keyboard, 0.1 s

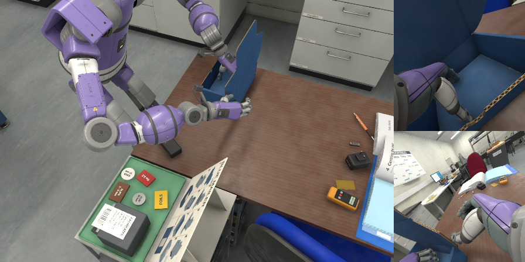R 114 883 797, 39 42 82, 90 0 -43, 45, tips 14 17 124, 21 77 125, 4 78 125, -12 79 122. L 102 1015 1013, 2 100 -2, -81 3 58, 90, tips 15 7 124, 21 -98 126, 4 -98 125, -13 -99 122. Base. Camera 1771, -3 80 60, 100 4 0

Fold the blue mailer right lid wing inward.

R> a2 r1 w6 z2 L> x3
